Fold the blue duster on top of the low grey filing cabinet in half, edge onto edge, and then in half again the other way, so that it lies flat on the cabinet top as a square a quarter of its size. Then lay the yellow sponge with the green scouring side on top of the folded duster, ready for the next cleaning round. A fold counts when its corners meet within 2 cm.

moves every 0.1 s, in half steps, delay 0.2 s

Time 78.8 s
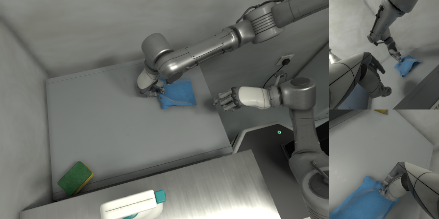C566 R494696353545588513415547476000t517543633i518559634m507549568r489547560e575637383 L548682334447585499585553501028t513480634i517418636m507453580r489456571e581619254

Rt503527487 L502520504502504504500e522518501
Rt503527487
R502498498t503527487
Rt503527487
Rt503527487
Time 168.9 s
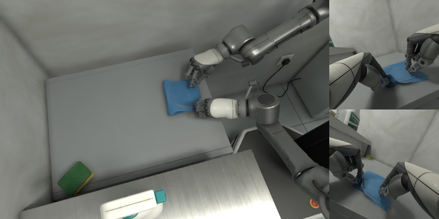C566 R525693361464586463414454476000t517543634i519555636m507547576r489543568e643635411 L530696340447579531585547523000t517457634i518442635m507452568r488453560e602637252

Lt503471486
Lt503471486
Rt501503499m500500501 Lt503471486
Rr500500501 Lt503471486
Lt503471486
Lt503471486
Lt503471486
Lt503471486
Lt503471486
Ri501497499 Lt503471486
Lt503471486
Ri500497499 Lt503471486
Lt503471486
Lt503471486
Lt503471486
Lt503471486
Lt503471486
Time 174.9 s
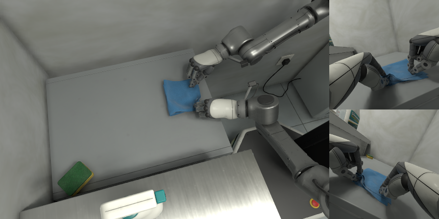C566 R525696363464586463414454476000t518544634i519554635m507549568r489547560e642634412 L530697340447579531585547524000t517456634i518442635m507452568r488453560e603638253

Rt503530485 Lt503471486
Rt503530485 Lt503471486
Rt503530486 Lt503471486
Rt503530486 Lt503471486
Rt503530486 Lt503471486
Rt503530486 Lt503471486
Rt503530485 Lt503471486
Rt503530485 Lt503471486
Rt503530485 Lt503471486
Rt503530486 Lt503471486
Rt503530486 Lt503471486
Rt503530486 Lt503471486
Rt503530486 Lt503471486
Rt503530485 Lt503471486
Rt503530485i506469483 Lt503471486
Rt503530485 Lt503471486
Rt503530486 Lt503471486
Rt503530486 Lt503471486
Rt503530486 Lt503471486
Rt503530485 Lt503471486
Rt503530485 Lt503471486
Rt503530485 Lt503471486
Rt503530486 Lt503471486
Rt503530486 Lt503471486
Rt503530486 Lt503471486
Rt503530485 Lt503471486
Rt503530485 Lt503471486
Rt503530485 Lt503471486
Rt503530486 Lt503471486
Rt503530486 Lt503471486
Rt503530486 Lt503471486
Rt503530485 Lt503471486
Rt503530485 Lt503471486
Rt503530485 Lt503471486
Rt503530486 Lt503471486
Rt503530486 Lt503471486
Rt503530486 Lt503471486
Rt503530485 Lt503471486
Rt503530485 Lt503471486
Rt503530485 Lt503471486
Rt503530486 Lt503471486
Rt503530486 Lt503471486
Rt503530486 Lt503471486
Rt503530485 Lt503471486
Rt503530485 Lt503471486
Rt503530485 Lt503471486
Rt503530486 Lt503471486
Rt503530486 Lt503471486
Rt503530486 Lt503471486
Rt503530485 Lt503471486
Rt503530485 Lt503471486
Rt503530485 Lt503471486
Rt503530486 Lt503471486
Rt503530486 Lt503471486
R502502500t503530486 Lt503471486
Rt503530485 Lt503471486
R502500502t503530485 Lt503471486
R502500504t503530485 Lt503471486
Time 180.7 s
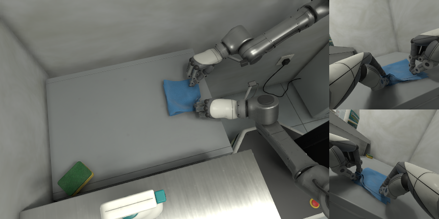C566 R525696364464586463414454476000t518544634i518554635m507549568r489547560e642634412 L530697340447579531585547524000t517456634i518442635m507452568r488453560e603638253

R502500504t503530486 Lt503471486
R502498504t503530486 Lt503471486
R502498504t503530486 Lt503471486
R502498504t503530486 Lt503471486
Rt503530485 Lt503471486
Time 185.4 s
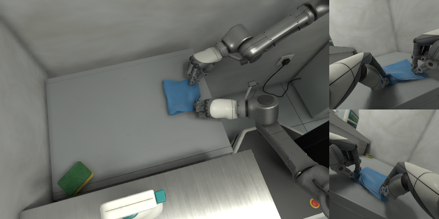C566 R526696366464586463414454476000t518545634i518554635m507549568r489547560e642633414 L530697340447579531585547524000t517456634i518442635m507452568r488453560e603638253

R504476500t503530485 Lt503471486
R500464502502502498500t503530485 Lt503471486
R498460504503502494500t503530485 Lt503471486
R496460502503502494500t503530486 Lt503471486
R496462503505500495500t505526487i505474486 Lt503471486
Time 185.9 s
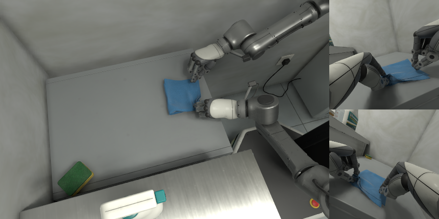C566 R526692366465586464414455476000t518545634i518554635m507549568r489547560e644632414 L530697340447579531585547524000t517456634i518442635m507452568r488453560e603638253

R498470502502500496500t504518492i504481491m500501497r500501498 Lt503471486
Rt503512494i503487494 Lt503471486
Rt501503498i502496499m500501497r500501498 Lt503471486
Rt500501499i500499500m500499501r500500501 Lt503471486
Rm500498504r500499503 Lt503471486
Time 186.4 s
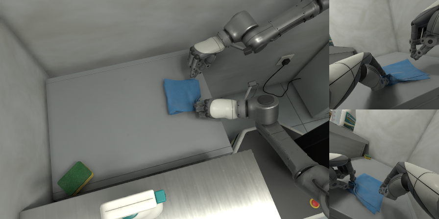C566 R525685367468589466412459476000t518544633i520555635m507550565r489547559e644630416 L530697340447579531585547524000t517456634i518442635m507452568r488453560e603638253

Rt500501499m500498506r500498504 Lt503471486
Rm500499505r500498504 Lt503471486
Rm500500504r500499503 Lt503471486
Lt503471486
Rt501503499r500500501 Lt503471486
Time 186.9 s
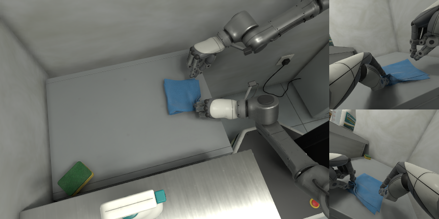C566 R525685367468588466412459476000t517542633i519555636m507547571r489545563e644630416 L530697340447579531585547524000t517456634i518442635m507452568r488453560e603638253

Lt503471486
Lt503471486
Rm500500501r500500501 Lt503471486
Lt503471486
Lt503471486
Lt503471486
Ri501498499 Lt503471486
Rt501504500 Lt503471486
Ri500498499 Lt503471486
Lt503471486
Ri500497499 Lt503471486
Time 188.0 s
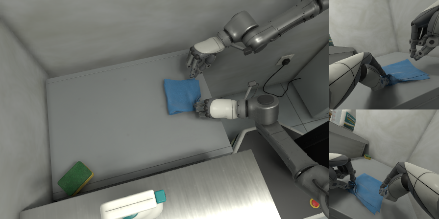C566 R525685367468588466412459476000t517542633i519555635m507548574r489545565e644630416 L530697340447579531585547524000t517456634i518442635m507452568r488453560e603638253

Lt503471486
Lt503471486
Lt503471486
Lt503471486
Lt503471486
Lt503471486
Lt503471486
Lt503471486
Lt503471486
Lt503471486
Lt503471486
L502496498t503471486
L502492496t503471486
L503490494t503471486
Rt500502499 L503490490t503471486
L505492491t503472487i505527486r500501501
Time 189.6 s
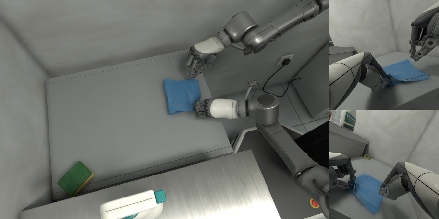C566 R525685367468588466412459476000t517543634i519556636m507548574r489545565e644630416 L531697340448579531585547523000t517457634i518442635m507452568r488453560e603638252

L505494495t502483493i503517492m500502503r501502504
L502494500t500497499i500503499m500501508r501503508
Lt499508500i499493500r500500507
L502496500t499505501i499496501m500500505r500501506
L502494498t499508501i499492501m500500502r500501504
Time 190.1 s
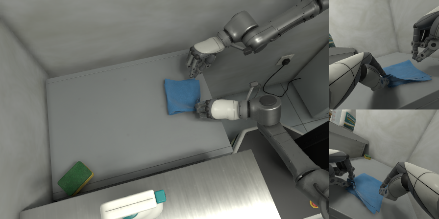C566 R525685367468588466412459476000t517543634i519556636m507548574r489545565e644630416 L531695338447579531585547523000t517457634i518441635m507453571r489455564e602638250

L508496497t499507500i499492500m500500502
L522498499499500506500t499507500m500500502
L536498498499502510500m499500502e527516497
L543496497499502512500m499500502e539522497
L543492497501502510500m500500502e543524493
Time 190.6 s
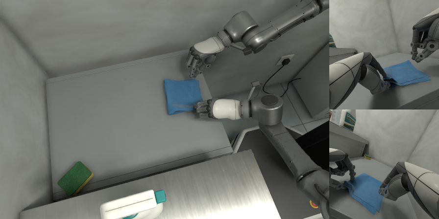C566 R525685367468588466412459476000t517543634i519556636m507548574r489545565e644630416 L533694338446578531584548523009t516468634i516431635m507453578r489457571e603638250

L539484497e538522488
L533478492502500500500
L529472489502500496500
L527470491502500496500
L525472493502502496500
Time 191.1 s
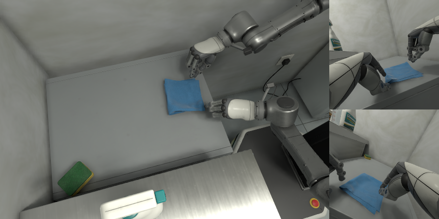C566 R525685367468588466412459476000t517543634i519556636m507548574r489545565e644630416 L543691337442575532582553522012t515470634i516430635m507453580r489457571e613644246

L521478494502502496500
L513488495502500498500
Rt500503499
hold
hold
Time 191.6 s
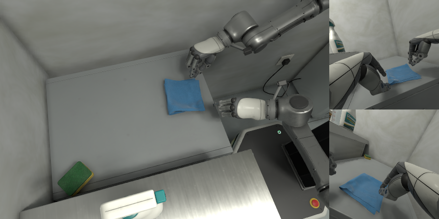C566 R525685367468588466412459476000t517543634i519556636m507548574r489545565e644630416 L549685336445577534584550523012t515470634i516430635m507453580r489457571e616645240

Le488494501
Le464484500
Le448474500
Le443470503
L498500502e449470506
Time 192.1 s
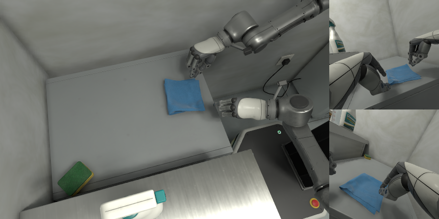C566 R525685367468588466412459476000t517543633i519556636m507548574r489545565e644630416 L549685336445576534583550523012t515470634i516430635m507453580r489457571e612644240

L487504510504502500500
L478508519508504501500
L473510525510506501500
L469510526512508503500
L467512526512508503500
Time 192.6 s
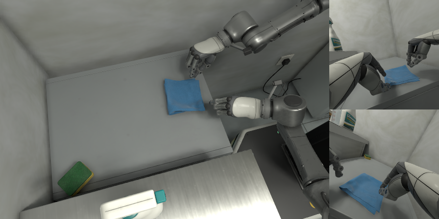C566 R525685367468588466412459476000t517543633i519556636m507548574r489545565e644630416 L545687339445574538584550523012t515470634i516430635m507453580r489457571e602638243

L467512526512506503500
L469514524510504501500
L471514525506504501500
L473516521
L480512516e490488535
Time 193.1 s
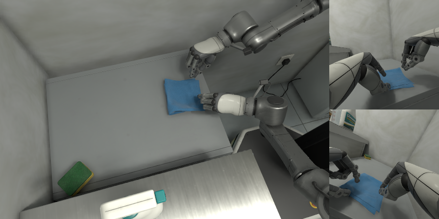C566 R525685367468588466412459476000t517543633i519556636m507548574r489545565e644630416 L535691347445569548584550524012t515470634i516430635m507453580r489457571e600636250

L491504509
hold
L502498498
hold
L502502498
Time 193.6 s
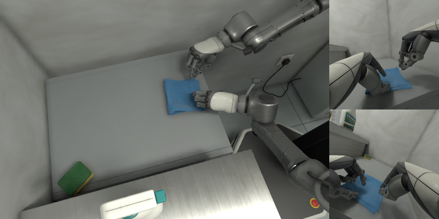C566 R525685367468588466412459476000t517543633i519556636m507548574r489545565e644630416 L531693350446569549584550523012t515470634i516430635m507453580r489457571e598634256

L502504500e491492507
L502504500e483486510
L500502498
L500500496500500500500
L502498498
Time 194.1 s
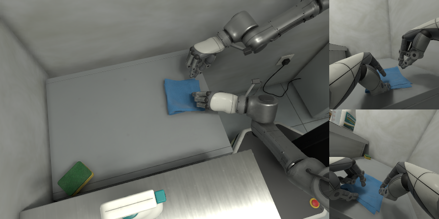C566 R525685367468588466412459476000t517543633i519556636m507548574r489545565e644630416 L531694350446568549584550523012t515470634i516430635m507453580r489457571e597633257

hold
hold
hold
L500500498506502499500
L498502496513506495500
L499506494515508494500
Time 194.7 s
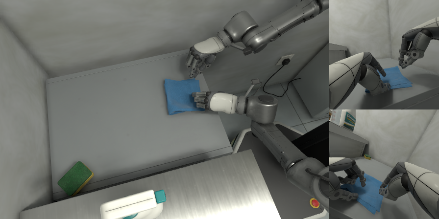C566 R525685367468588466412459476000t517543633i519556636m507548574r489545565e644630416 L531694350446568549584550523012t515470634i516430635m507453580r489457571e596632258

L499508494517508494500
L500506496513506495500
L500504498
hold
L502500498500500500500
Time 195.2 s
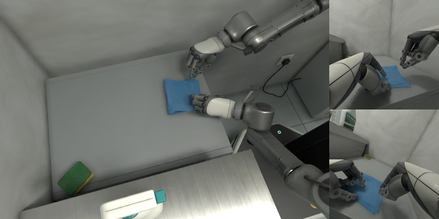C566 R525685367468588466412459476000t517543633i519556636m507548574r489545565e644630416 L531696350452564560587543524010t516468634i516430635m507453580r489457571e595632254

hold
Lt499504500
L500500500
L500500502
Lt499504501
L502500504t499505501
L502498504
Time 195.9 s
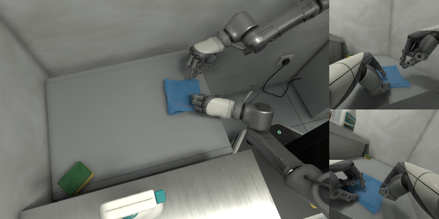C566 R525685367468588466412459476000t517543633i519556636m507548574r489545565e644630416 L531696350453564561587542524010t516468633i516430635m507453580r489457571e595632255

L502500504
L502500504t499505502
Lt499506502
hold
hold
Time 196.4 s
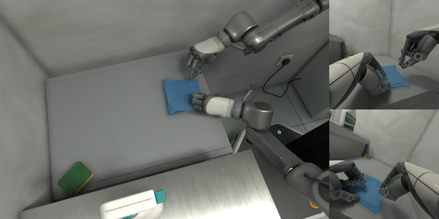C566 R525685367468588466412459476000t517543633i519556636m507548574r489545565e644630416 L531696351452564561587542524010t516468634i516430635m507453580r489457571e595632256

R503512506504502500500 Lt499507501
R504526515508504501500 Lt499508501
R506532519510504501500
R508534519510504501500
R508534519510504503500 Lt499508501
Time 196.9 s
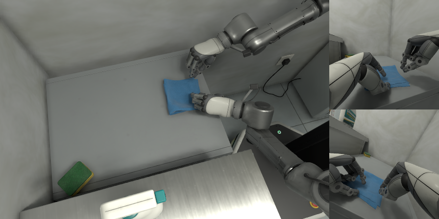C566 R526689369467589470412459476000t517543633i519556636m507548574r489545565e645631415 L530696351453564561587542524010t516468634i516430635m507453580r489457571e595632256

R506530517508502503500 Lt499509501
R505516509 L502500500
hold
Lt498509502
hold
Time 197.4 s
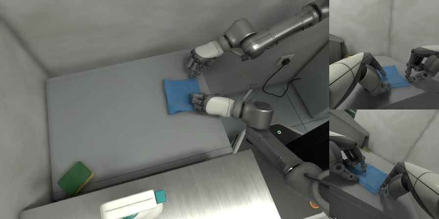C566 R527696374465591476412460475000t517543633i519556636m507548574r489545565e646634411 L530696351452564561587542524011t515469634i516430635m507453580r489457571e595632256

R500498498
R498504498
R497510496500502500500 Lt498510501
R498512498
R500510498t501508498i501490497r500499500
Rt504518493i504478490
R500502498t505527487i506467482m500500498r500500498
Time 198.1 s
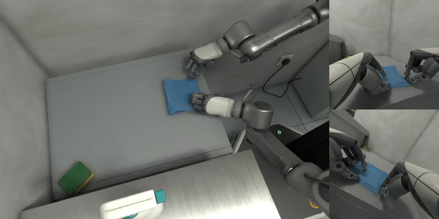C566 R526697373465591476412460476000t518544633i519556636m507548574r489545565e646635410 L530696351452564561587542524011t515469634i516430635m507453580r489457571e595632256

Rm500500497r500501497
Rm500500497
R504500498i507468483m500500497r500501498
R506500497t503527488i507467483m500501497r500501498
R505502495t503527488
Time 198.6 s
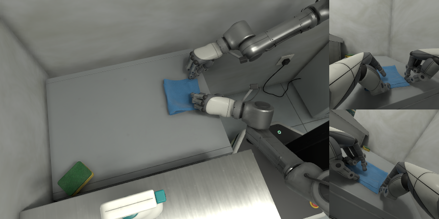C566 R526698373465591476412460476000t518547633i518555636m507548571r489545563e646635410 L530696351452564561587542524012t515469634i516430635m507453580r489457571e595632256

R505502495t503527487 Lt498510501
R507502495t503527487
R507500495t503527487
Rt503527487
Rt503527487
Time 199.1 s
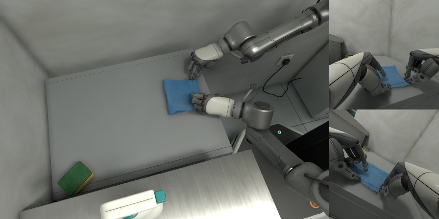C566 R527698372465591476412459476000t518547633i518556636m507549568r489546561e647635409 L530696351452564561587542524012t515469634i516430635m507453580r489457571e595632256

Rt503528486
Rt503528486
R502498500t503527486
R502496500t503527487 Lt498510502
R500494502t503528487
R499490506t503528486r500500499
R499484512t503528486
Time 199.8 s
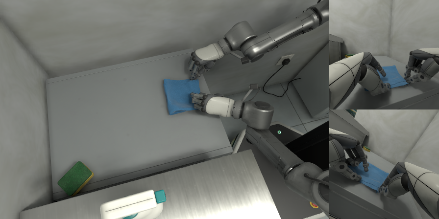C566 R527697372465591476412460476000t518546633i518556636m507549568r489546561e647635409 L530696351452564561587542524012t515469634i516430635m507453580r489457571e595632256

R497474524t503528486 Lt498510501
R496468530t503528486
R500478520t503528486
Rt506527486i507469483
Rt504519491i505477489m500501497r500501498
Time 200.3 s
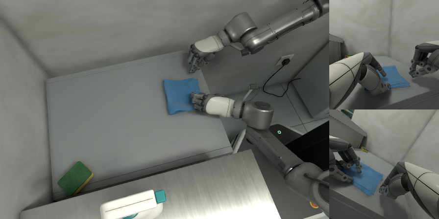C566 R526692378465591476412460476000t518546633i518555636m507549568r489546560e646632414 L530696351452564561587542524012t515469634i516430635m507453580r489457571e595632255

Rt502511495i503486494
Rt500501498i501495498m500501497r500501498 L502498498
Rt500499499i501497499m500499501r500500501 L502494500
Rt500499499i500498499m500498504r500499504 L502492502e506506499
Rm500498506r500498505 L504484500496498500500t499506500e509508495
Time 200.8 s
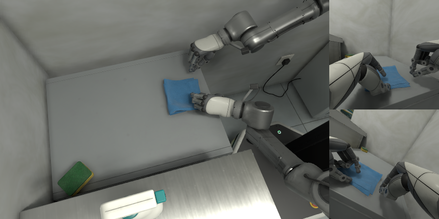C566 R526692378465591476412460476000t518545633i519556636m507550565r489547558e646631415 L530695351453564561587542524014t515471635i516430635m507453580r489457571e595632255

Rm500499505r500498504 L504474498492496497500t500503500e507506491
Rm500500504r500499503 L502472496489496495500t501496499e507506489
Rt498492501i499503501m499500510r500498509 L501476494487494492500t501492499e507508489
Rt499495501i499502501 L499472490483492488500e501502490
Ri499501500 L500464486478492483500t501496500
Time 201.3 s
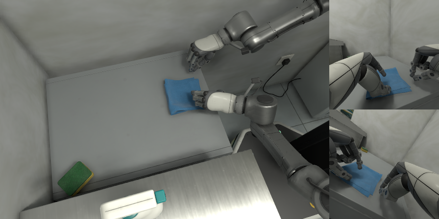C566 R526692378465591476412460476000t517543632i519556636m507547573r489545564e647631415 L530691351454570555588540524018t514476635i516430635m507453580r489457571e596633252

Rt500499501i500498500m500500501 L500462484476492481500
Rt500500501 L500462484476490481500t500499500
Rt500501501i500499500 L500462484474490479500e480484514
Rt500503500 L502462486474490479500e468472518
Rt501504500i500499500 L501462488474490481500e457460523
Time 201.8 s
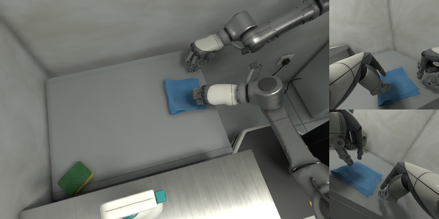C566 R526692378465591476412460476000t516538634i518557636m506547580r489543572e647631415 L530682346463586536593530523012t515470634i516430635m507453580r489457571e595632250

Ri500499500 L499466488476490481500e455456525
Rt500503500 L499472488480492483500e463460522
Rt501504500i500499499 L501478490485494488500e474470519
L503486494491496495500
Rt500501500i500498500 L502494498
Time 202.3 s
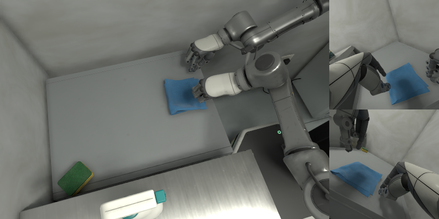C566 R526692378465591476412460476000t517542634i518556636m506547580r489543572e647631415 L530675342477596515595518526012t515470634i516430635m507453580r489457571e585623254

Rt500503499i501494499m500500498r500501497
Rm500500496r500500497 L500498498500500500500
Rt500504498i501494498r500500497 L502500500502502500500
R502500496m500500497r500500497 L503508506507506505500
R503502494m500500497 L504518515513508510500
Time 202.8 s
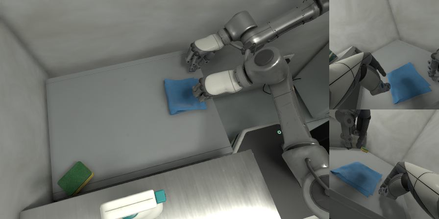C566 R526692378465591476412460476000t517543634i518555636m506547577r489544569e647631415 L530674342479597512595518526012t515470634i516430635m507453580r489457571e583621255

R503504492500498502500r500501498 L503528523519512512500
R503506492 L505536529524516515500
R503508492498498500500t500504499 L504540531526520515500e513514490
R503510490i501496499r500500499 L505540529526520517500
R503510492 L505542529526518517500e534530500
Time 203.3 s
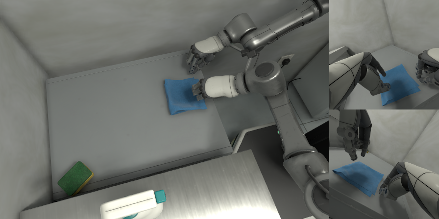C566 R526693377465590475412459475000t517542634i518555635m506547574r489544566e646631414 L531681348471591529595524519012t515470634i516430635m507453580r489457571e586625253

R505508495 L505546529524518515500e549542508
R504504497 L506544521519516510500e547536512
R502504496 L507538513513512508500e531520514
Rt501503499 L505522507509506505500
hold
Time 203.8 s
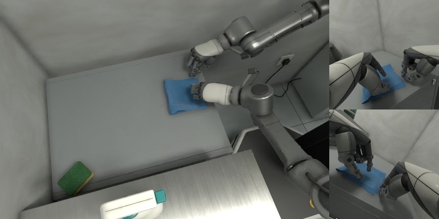C566 R527696375465590475412459475000t517542634i518555635m506547574r489544565e646632413 L531691356467581549594533510012t515470634i516430635m507453580r489457571e595632254

hold
hold
R502500498 L498502496500502500500
R502502498498500500500 L497504496
R500504498i501497499 L496504498
R500504500 L498504498e509506507
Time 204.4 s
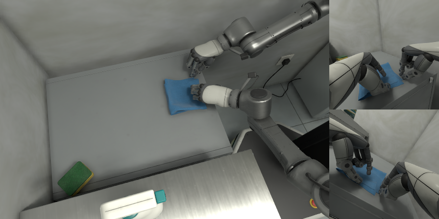C566 R527696375465590475412459475000t517542634i519554635m506547574r489544565e646633413 L531694357467578553594534508012t515470634i516430635m507453580r489457571e597633255

R500504500t503515495i502486494 L498506498
R500504498t505525489i504475487m500500499 L498506498
Rt506531486i505470483m500500497r500501498
Rt504532486r500501497 L500502498
Rt504531486m501500497
